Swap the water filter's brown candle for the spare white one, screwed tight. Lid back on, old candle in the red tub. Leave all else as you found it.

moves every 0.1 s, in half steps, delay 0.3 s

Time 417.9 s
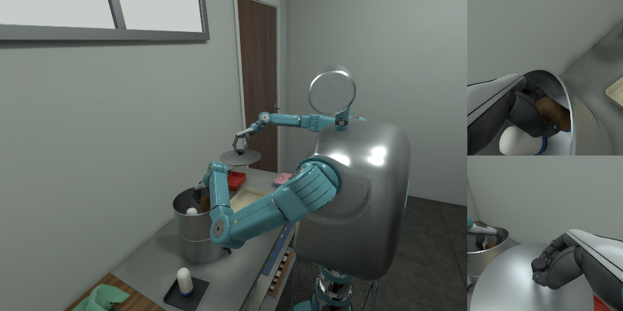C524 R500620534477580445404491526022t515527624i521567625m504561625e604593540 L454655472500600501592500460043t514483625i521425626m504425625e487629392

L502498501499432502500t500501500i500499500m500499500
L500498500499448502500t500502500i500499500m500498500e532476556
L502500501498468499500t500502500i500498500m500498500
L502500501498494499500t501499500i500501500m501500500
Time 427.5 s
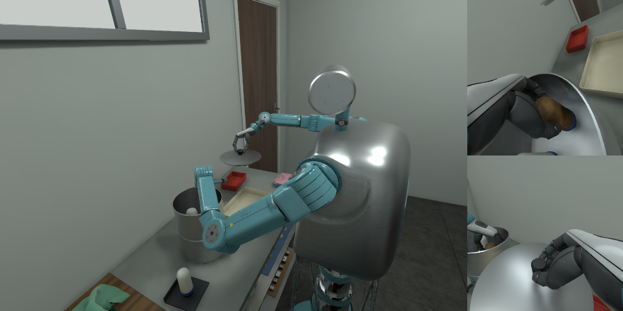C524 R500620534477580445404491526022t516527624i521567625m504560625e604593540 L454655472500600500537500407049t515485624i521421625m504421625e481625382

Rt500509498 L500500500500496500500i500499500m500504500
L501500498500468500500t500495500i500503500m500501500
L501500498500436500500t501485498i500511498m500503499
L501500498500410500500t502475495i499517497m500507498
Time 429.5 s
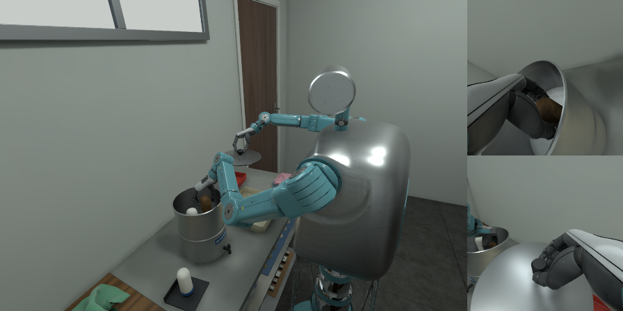C524 R500620534477580444404491526022t515527624i521567625m504560625e604593540 L454655472500600500599500514054t515489624i522419626m504420625e494626409

L500498500501614498500t500497500m501501500
L500496500503604499500t500494500i500504500m501505500
L498496499503588499500i500505500
L496498501503554499500t500495500m500505500
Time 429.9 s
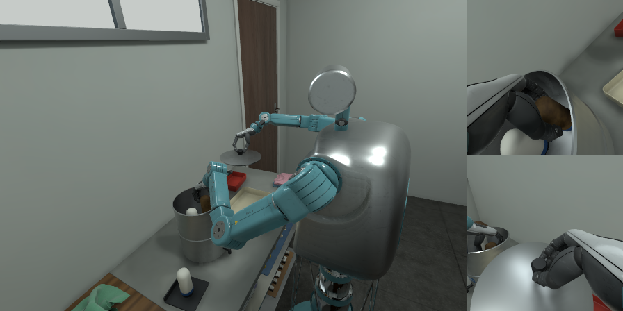C524 R500620534477580444404491526022t515527624i521567625m504560625e604593540 L454655472500600499577500436059t515490624i521416626m504416625e486629389

L496498501503518499500t500496500i500505500m500505500
L498498499501478498500t500496500i500505500m500505500
L500498500500444500500t500501500i500506500m500505500
L502500501500416500500i500501500m500501500
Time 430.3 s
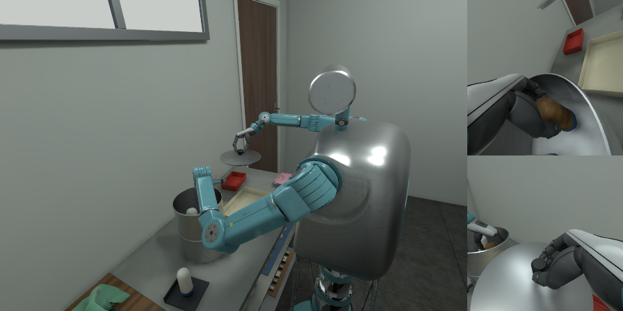C524 R500620534477580445404491526022t515527624i521567625m504560625e604593540 L454655472500600500536500407049t515485624i521421626m504421625e481625382

L502500501500398500500t501492499i500505499m500502499
L500500500500388500500t502481497i499511498m500505499e532512571
L498500499499384502500t503472494i499517496m500509498
L498500499497384501500t502474494i499517496m500509498
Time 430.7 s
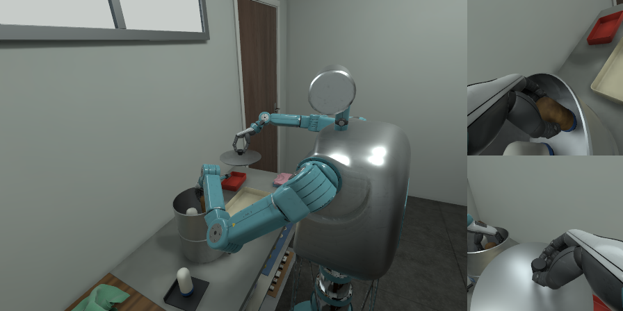C524 R500620534477580445404491526022t515527624i521567625m504560625e604593540 L454655472500600500566500424045t514485624i521424626m504425625e484627385

L501500498497386501500t502477495i499515497
L501500498497400501500t501491498i500506499m500503499e533462588
L500498500499418502500t500501500i500499500m500499500e540464580
L501498498499444502500t500502500i500499500m500498500e545480563
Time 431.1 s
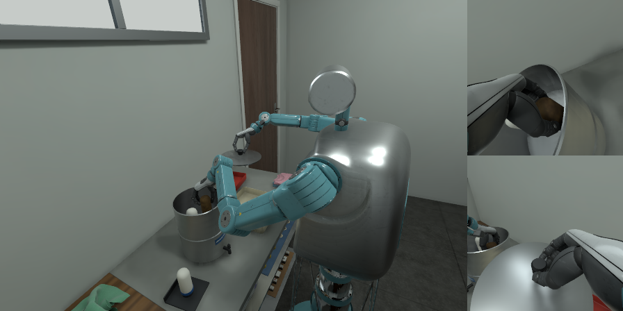C524 R500620534477580445404491526022t515527624i521567625m504560625e604593540 L454655472501600501600499508041t515482624i521426625m504425625e491628402

L503500499498474499500t500499500i499500500m501500500
L500500500500514500500t500499500i499500500m501500500e495508488
L498500499499552502500t500502500i500498500m500498500e463522444
L501500498500584500500t501507500i500492500m500492500
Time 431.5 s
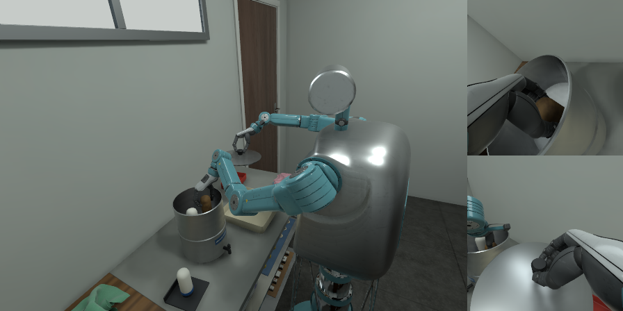C524 R500620534477580445404491526022t515527624i521567625m504560625e604593540 L454654472500600500583500557045t514484624i522424625m504424625e500622418

L503502499501602498500t500508500e453534403
L502500501501612498500t500505500i500495500m500495500
L500500500500614500500t500501500i500499500
L500500500500616500500
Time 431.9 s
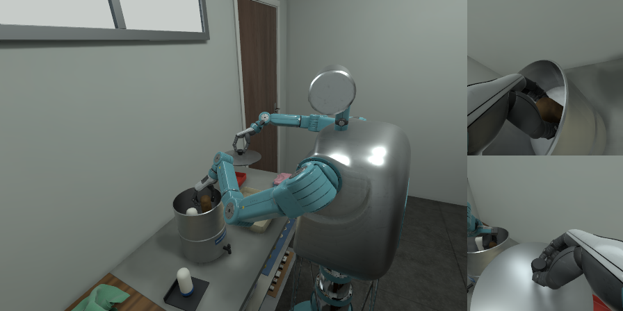C524 R500620534477580444404491526022t515527624i521567625m504560625e604593540 L454654472500600500598500518053t515488624i521419626m505419625e495626410

L501500498501616498500t500498500
L501498498503606499500t500494500i500505500m500505500
L498496499503592499500
L497496501503562499500t500495500i500505500m500505500
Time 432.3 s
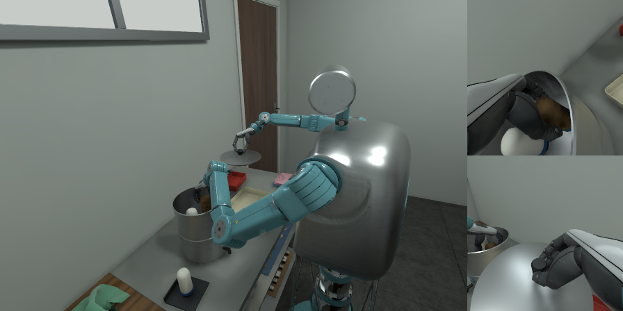C524 R500620534477580444404491526022t515527624i521567625m504560625e604593540 L454655472499600499579500439059t515491624i521416626m505417625e487629391

Lt500496500i500505500m500505500
L500498500503486499500t500496500i500505500m500505500
L500500500500450500500t500496500i500505500m500505500
L502500501500422500500t500501500i500501500m500505500
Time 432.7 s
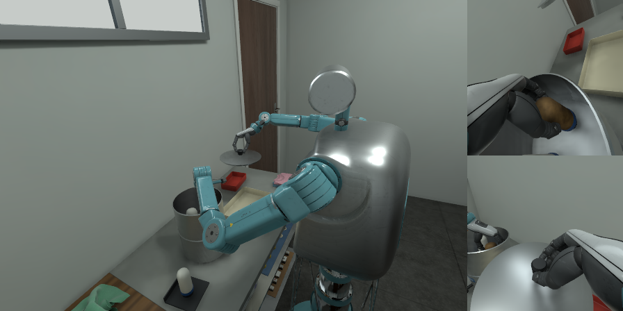C524 R500620534477580445404491526022t515527624i521567625m504560625e604593540 L454655472500600499537500407049t515485624i521421626m505421625e481625382

L502500501500400500500t501494499i500505499m500502499
L500500500500390500500t502483497i499511498m500504498e531512567
L500500500499386502500t503474494i499517496m500507497
L500500500499386502500t503474494m500508498
